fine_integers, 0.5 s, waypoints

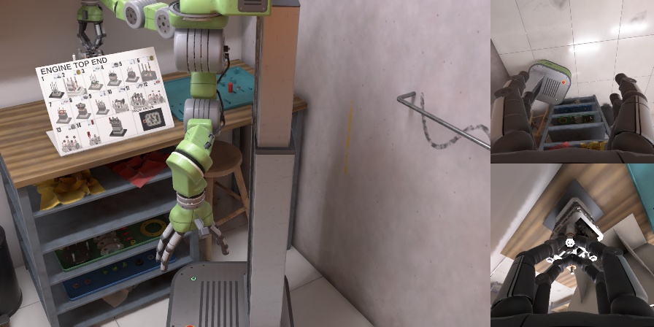R 531 -578 1030, 3 17 -98, -98 21 0, 10, tips 18 -16 146, 18 10 146, -18 6 147, -18 -5 147. L 96 468 924, 0 0 -100, 93 37 0, 126, tips 18 74 147, 18 -74 147, -18 -74 147, -18 74 147. Base. Camera 22 1412 1782, -4 -84 -54, -100 3 2
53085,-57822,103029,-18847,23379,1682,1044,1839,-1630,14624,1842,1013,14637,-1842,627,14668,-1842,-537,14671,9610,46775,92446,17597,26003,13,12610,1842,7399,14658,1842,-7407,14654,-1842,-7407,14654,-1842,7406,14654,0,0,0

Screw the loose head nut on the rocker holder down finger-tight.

53834,-58205,103015,-12182,27199,1079,0,1855,117,13864,1842,-1519,13302,-1842,-1702,13265,-1842,1859,13182,9586,46768,92450,17596,26000,1,12610,1842,7401,14657,1842,-7408,14653,-1842,-7408,14653,-1842,7409,14653,11,-13,-2
